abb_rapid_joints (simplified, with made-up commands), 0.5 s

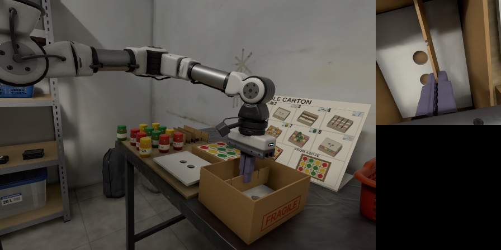R joints -16 97 102 96 84 78 103, 697 -272 68, 0 0 -100, 3 100 0, 2. Torso joints 597. Base. Camera 300 -546 302, 58 79 -22, 81 -58 6
MoveAbsJ [-16.1,96.9,101.5,96.1,84.2,78.0,103.3], v10, fine, tool0;
g_MoveTo 2.3;
Set_torso [596.7];
Set_base [0.0,0.0,0.0];

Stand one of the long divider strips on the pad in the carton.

MoveAbsJ [-16.0,96.1,102.4,96.0,85.0,77.2,103.2], v30, fine, tool0;
g_MoveTo 0.0;
